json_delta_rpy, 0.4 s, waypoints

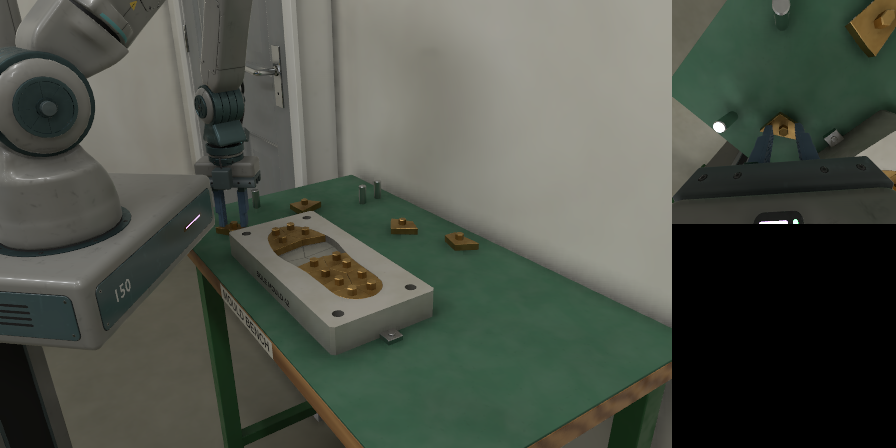R 139 364 810, -1 0 -100, 100 7 -1, 30. Base. Camera 531 -580 1231, -18 90 -40, 98 18 -4

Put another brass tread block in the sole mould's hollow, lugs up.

{"arm": {"position": {"x": -0.3, "y": -0.3, "z": -2.0}}}
